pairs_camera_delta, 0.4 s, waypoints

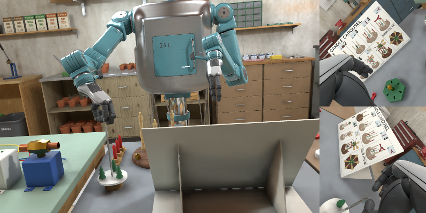R -174 58 840, 8 97 25, 69 12 -71, 11, tips 17 29 106, 18 65 107, 6 43 74. L 210 -47 1039, 8 97 25, 5 -25 97, 96, tips 15 12 123, 21 -106 124, 4 -106 125. Base. Camera 469, -8 -97 -25

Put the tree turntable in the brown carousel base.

R: position x=+2 y=+18 z=+4 rotation rx=+0.3 ry=-0.1 rz=+0.6 grip=+1 thumb thumb_x=+0 thumb_y=+0 thumb_z=+0 index index_x=+0 index_y=+0 index_z=+0 middle middle_x=+0 middle_y=+0 middle_z=+0 | L: position x=+0 y=+0 z=+0
